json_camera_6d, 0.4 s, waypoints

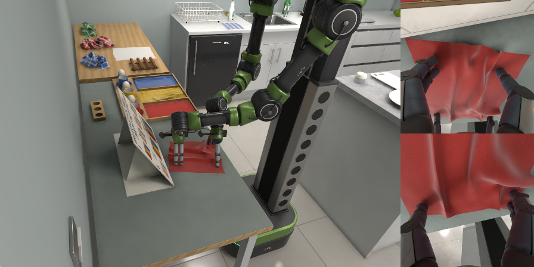R 65 94 1349, -7 80 60, -15 -60 78, 126, tips 0 -83 141, 12 81 143, -12 81 142. L -104 94 1318, -8 80 59, -11 -59 80, 107, tips 0 63 145, 12 -61 147, -12 -60 147. Base. Camera 1685, 8 -80 -60
{"right": {"position": [0.065, 0.094, 1.349], "rotation": [-0.986, 0.029, -0.162, -0.146, -0.603, 0.784], "gripper": 0.126, "thumb": [0.000, -0.083, 0.141], "index": [0.012, 0.081, 0.143], "middle": [-0.012, 0.081, 0.142]}, "left": {"position": [-0.104, 0.094, 1.318], "rotation": [-0.991, 0.004, -0.134, -0.110, -0.594, 0.797], "gripper": 0.107, "thumb": [0.000, 0.063, 0.145], "index": [0.012, -0.061, 0.147], "middle": [-0.012, -0.060, 0.147]}, "base": [0.000, 0.000, 0.000]}

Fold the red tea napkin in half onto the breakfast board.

{"right": {"position": [0.065, 0.094, 1.357], "rotation": [-0.980, 0.055, -0.189, -0.183, -0.612, 0.769], "gripper": 0.126, "thumb": [0.000, -0.087, 0.137], "index": [0.012, 0.085, 0.139], "middle": [-0.012, 0.084, 0.140]}, "left": {"position": [-0.104, 0.100, 1.314], "rotation": [-0.984, 0.045, -0.172, -0.165, -0.591, 0.789], "gripper": 0.119, "thumb": [0.000, 0.069, 0.145], "index": [0.012, -0.069, 0.146], "middle": [-0.012, -0.065, 0.147]}, "base": [0.000, 0.001, 0.000]}
